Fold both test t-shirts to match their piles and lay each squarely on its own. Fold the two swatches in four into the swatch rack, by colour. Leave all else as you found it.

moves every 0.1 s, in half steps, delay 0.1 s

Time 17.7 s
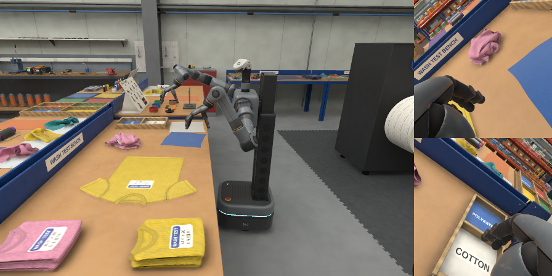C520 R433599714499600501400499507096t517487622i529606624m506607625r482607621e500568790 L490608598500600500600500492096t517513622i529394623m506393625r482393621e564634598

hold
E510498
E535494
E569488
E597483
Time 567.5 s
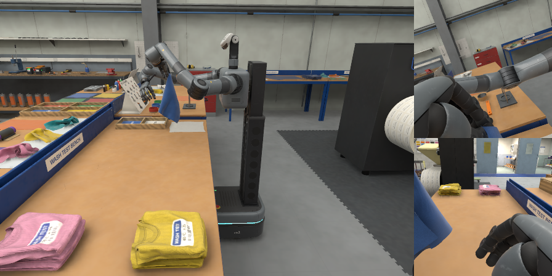C520 R405587694552581472468487406040t517519624i526575625m506575625r485575621e465570767 L440545668531587538516534407000t514450620i524447624m506445625r487451621e491554583

R515492471507482509500t500502500r500499500 L512502545
R512492477505484507500t500503500i500498500 L510500539
R508496485504490504500t500499500i500499500 L507500529
R505498490i500501500 L502500516
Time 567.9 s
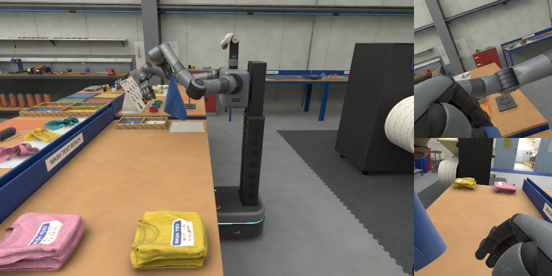C520 R408586688550584482481490402035t517522624i526573625m506573625r485574621e463566761 L442546677531587538516534407000t514450620i524447624m506445625r487451621e488554586

R502500496502498500500i500501500
hold
hold
hold
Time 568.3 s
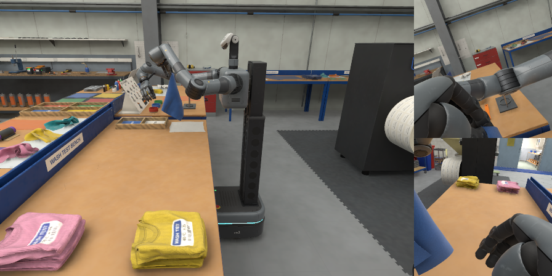C520 R408586688550585483483491402036t517521624i526573625m506573625r485574621e463565760 L442546679531587538516534408000t514450620i524447624m506445625r487451621e488554586

hold
hold
hold
hold
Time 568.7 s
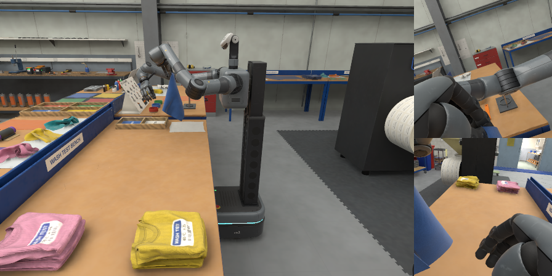C520 R408586688550585483482491402036t517521624i526573625m506573625r485574621e463565760 L442546679531587538516534408000t514450620i524447624m506445625r487451621e488554586

hold
hold
hold
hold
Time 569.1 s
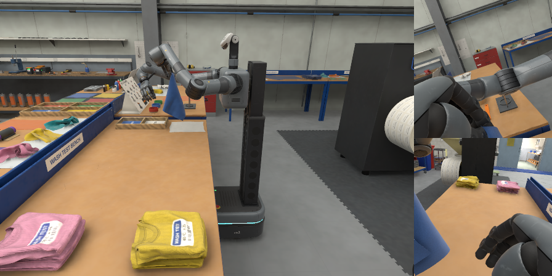C520 R408586688550585483482491402036t517521624i526573625m506573625r485574621e463565760 L442546679531587538516534408000t514450620i524447624m506445625r487451621e488554586

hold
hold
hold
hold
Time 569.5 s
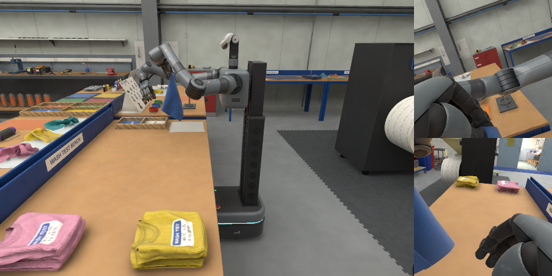C520 R408586688550585483482491402036t517521624i526573625m506573625r485574621e463565760 L442546679531587538516534408000t514450620i524447624m506445625r487451621e488554586

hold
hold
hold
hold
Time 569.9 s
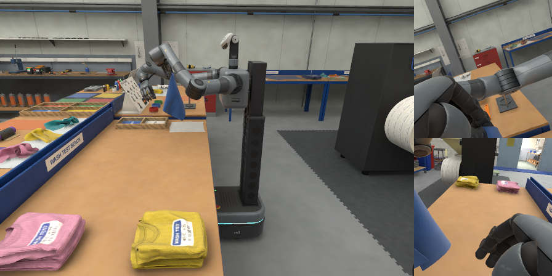C520 R408586688550585483482491402036t517521624i526573625m506573625r485574621e463565760 L442546679531587538516534408000t514450620i524447624m506445625r487451621e488554586

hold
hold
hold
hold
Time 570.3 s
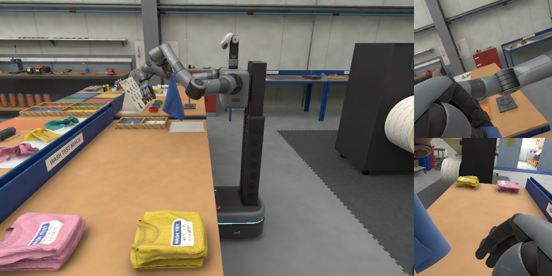C520 R408586688550585483482491402036t517521624i526573625m506573625r485574621e463565760 L442546679531587538516534408000t514450620i524447624m506445625r487451621e488554586

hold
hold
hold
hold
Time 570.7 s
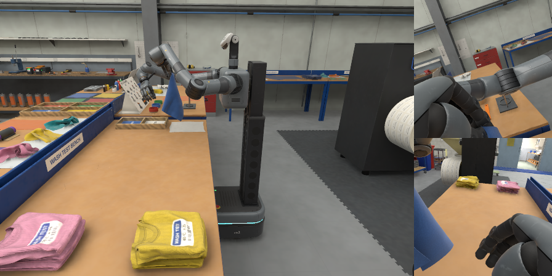C520 R408586688550585483482491402036t517521624i526573625m506573625r485574621e463565760 L442546679531587538516534408000t514450620i524447624m506445625r487451621e488554586

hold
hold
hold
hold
